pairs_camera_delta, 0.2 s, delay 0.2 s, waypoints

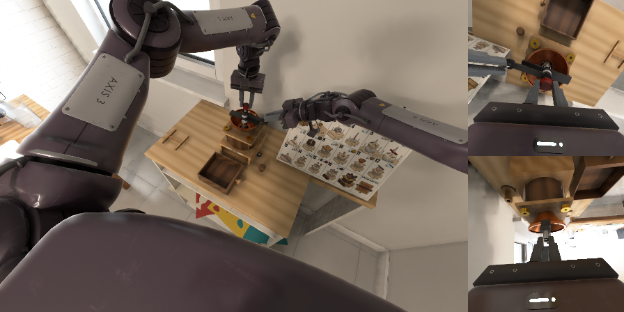R 132 -148 646, -71 -3 70, -50 72 -48, 10. L 48 -203 662, 0 55 84, -96 -22 15, 25. Base. Head 20 56. Camera 713, 0 -55 -83

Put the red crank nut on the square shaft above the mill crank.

R: position x=+0 y=+0 z=+0 rotation rx=+0.1 ry=+0.4 rz=-0.3 | L: position x=-2 y=+10 z=+7 rotation rx=+0.1 ry=-0.3 rz=+0.1 grip=-13 | base forward=+0 left=+0 turn_left=+0.0 | head pan=-0.1 tilt=+0.0
